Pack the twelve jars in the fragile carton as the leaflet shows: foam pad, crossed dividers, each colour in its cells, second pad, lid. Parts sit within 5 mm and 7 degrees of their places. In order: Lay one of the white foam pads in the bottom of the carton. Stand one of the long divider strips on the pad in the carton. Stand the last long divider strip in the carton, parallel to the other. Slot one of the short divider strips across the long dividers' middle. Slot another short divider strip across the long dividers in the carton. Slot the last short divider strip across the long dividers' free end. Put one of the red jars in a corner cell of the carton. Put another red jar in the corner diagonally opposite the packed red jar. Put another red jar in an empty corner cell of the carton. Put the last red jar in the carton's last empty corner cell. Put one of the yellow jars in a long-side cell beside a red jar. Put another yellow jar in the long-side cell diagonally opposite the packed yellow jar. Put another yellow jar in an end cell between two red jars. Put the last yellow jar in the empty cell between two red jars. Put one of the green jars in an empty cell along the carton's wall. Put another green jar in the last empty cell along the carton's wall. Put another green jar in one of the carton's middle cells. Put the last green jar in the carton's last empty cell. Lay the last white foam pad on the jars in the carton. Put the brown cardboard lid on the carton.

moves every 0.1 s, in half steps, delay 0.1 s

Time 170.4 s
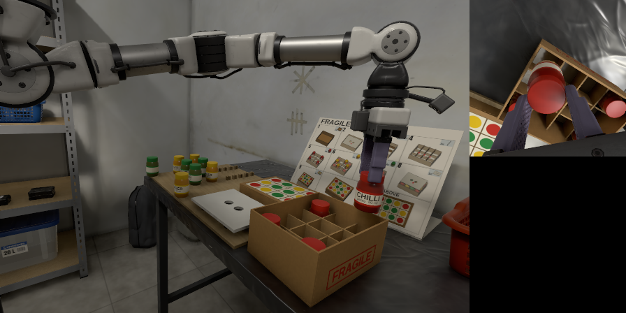C514 R566534358500600500480500402040e484475397

R500528502
R500528502
R500528500
R500526500
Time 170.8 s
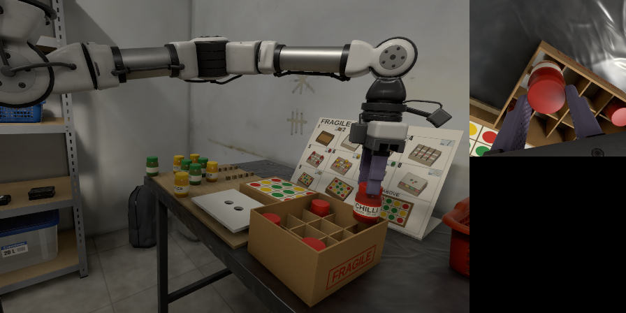C514 R566540358500600500480500402040e484478397

R500520500
hold
R500502500
hold
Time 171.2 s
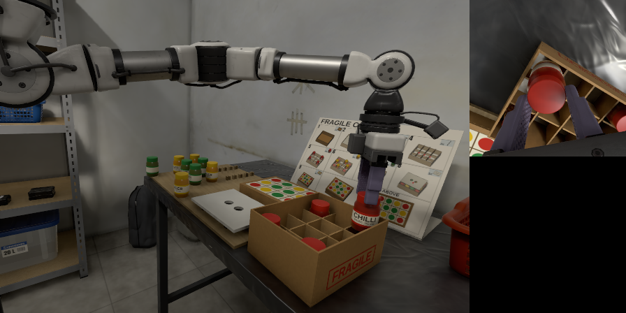C514 R566544358500600500480500402040e485480398

hold
R500502498
R502504498
R502508500
R502510500
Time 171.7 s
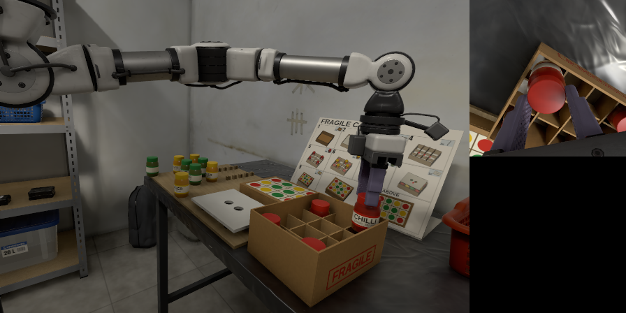C514 R566545358500600500480500402040e485480397

R500514500
R498516500
R498518500
R498518502
